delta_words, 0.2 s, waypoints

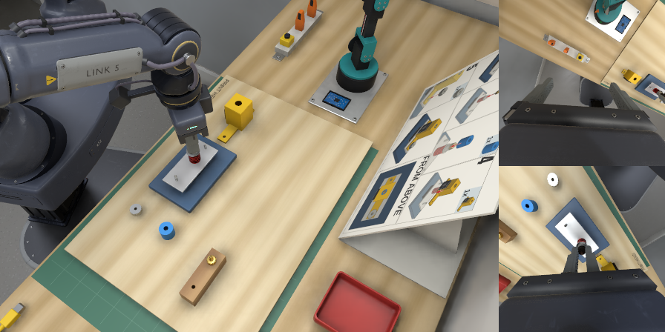R -118 598 443, -1 100 0, -36 0 93, 13. L 59 438 786, 0 100 0, -19 0 -98, 110. Base. Camera 1459, -2 84 55, 100 2 0

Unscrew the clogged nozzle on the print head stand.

R right 1 down 1 ccw 28 close 13 L right 0 tipaway 0 B500500500
